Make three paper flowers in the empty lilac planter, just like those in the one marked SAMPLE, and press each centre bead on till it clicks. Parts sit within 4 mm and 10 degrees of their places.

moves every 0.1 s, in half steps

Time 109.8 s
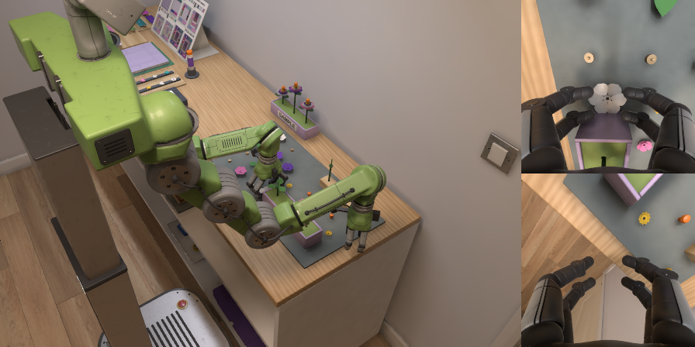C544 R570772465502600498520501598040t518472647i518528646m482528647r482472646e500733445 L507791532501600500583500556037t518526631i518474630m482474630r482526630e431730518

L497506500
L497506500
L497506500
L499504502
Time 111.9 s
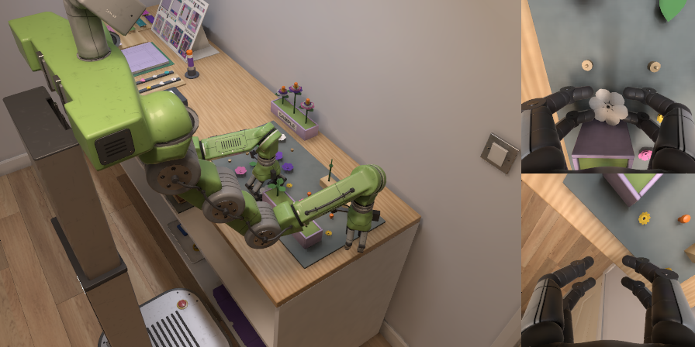C544 R570772465502600498520501598040t518472647i518528646m482528647r482472646e500733445 L506794533501600500583500555037t518526631i518474630m482474630r482526630e430731519

hold
L492500504
hold
L495498504
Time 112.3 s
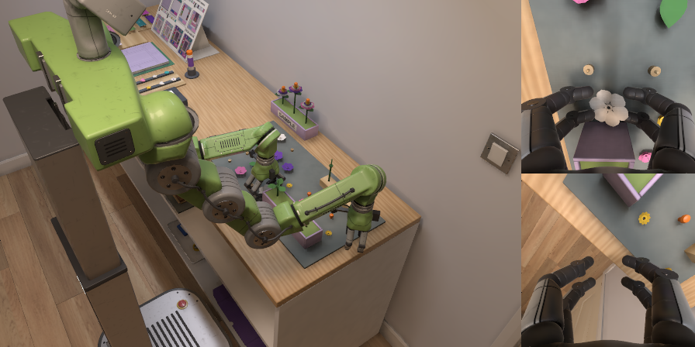C544 R570772465502600498520501598040t518472647i518528646m482528647r482472646e500733445 L505795534501600500583500556037t518526631i518474630m482474630r482526630e429731519

hold
hold
hold
hold
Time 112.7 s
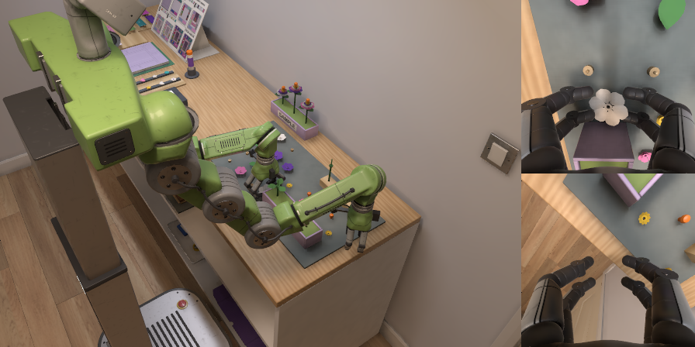C544 R570772465502600498520501598040t518472647i518528646m482528647r482472646e500733445 L505794534501600500583500556037t518526631i518474630m482474630r482526630e429731519

hold
Lt500501500i500499500m500498500r500502500
L498500499t500502500i500498500
L501500498t500503500i500497500m500497500r500503500
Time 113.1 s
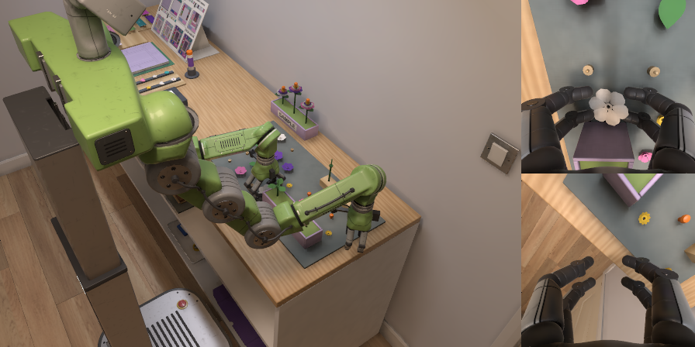C544 R570772465502600498520501598040t518472647i518528646m482528647r482472646e500733445 L505795534501600500583500556040t518528631i518472630m482472630r482528630e429731519

L502498497
L502498497t500502500i500497500m500497500r500503500
L501498498
L501498498t500502500i500498500m500497500r500503500
